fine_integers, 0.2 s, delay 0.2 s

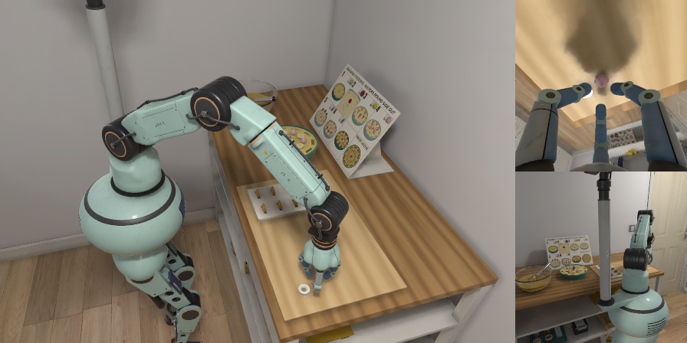R 419 -446 58, 0 0 -100, 55 -83 0, 34, tips 0 -25 146, 22 12 146, -22 12 147. Base. Camera 104 -980 921, 21 74 -63, 96 -27 0
41850,-44607,5829,30049,9053,14,3434,0,-2522,14624,2160,1224,14646,-2222,1242,14679,0,0,0

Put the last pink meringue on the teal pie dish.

42452,-43892,3097,29985,9042,95,3402,0,-2530,14623,2168,1229,14641,-2150,1262,14671,-6,-19,0
